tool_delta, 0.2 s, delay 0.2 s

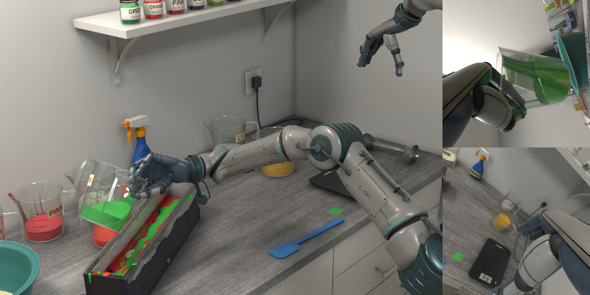R 380 443 1550, 0 100 0, -65 0 76, 93, tips 15 -10 122, 21 103 119, 4 105 123, -13 105 119, -28 101 98. L -208 613 1234, -46 13 -88, 85 33 -40, 0, tips 16 -40 121, 21 -52 120, 5 -55 123, -13 -62 119, -28 -58 108. Camera 854, -2 38 92, 100 4 0

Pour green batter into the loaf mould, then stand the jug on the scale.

R500499500 L499500500500500499500t503471484i499512495m500510495r500505498l503501500
